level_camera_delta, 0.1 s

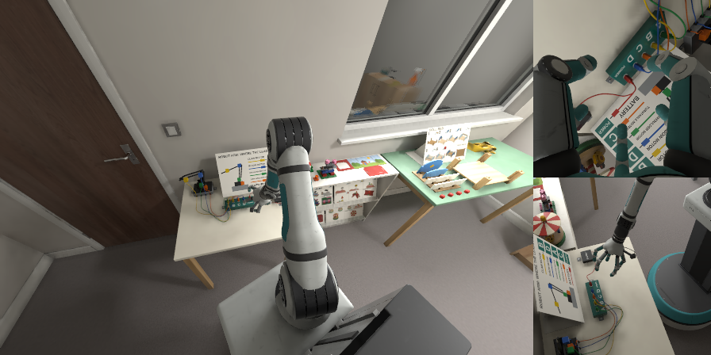R -64 825 642, -37 83 42, 0 -45 89, 109, tips 0 -63 147, 60 -19 147, 37 50 147, -37 50 147, -59 -19 147. Base. Camera 966, 0 71 71, 100 0 0

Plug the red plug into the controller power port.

R499489492500500500521t500489500i511496500m507510500r493510500l489496500 B500500500
